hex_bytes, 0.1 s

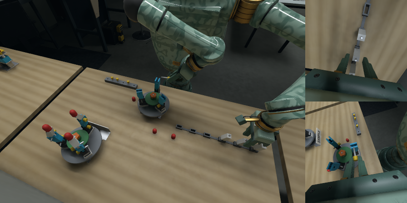R 76 436 477, -58 78 23, 37 0 93, 12. L 369 543 230, 0 100 0, 35 0 94, 40. Base. Camera 615, -1 79 62, 100 2 0

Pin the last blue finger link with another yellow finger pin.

76A7F184B8168537F1FFF800800800800800800A37800800800
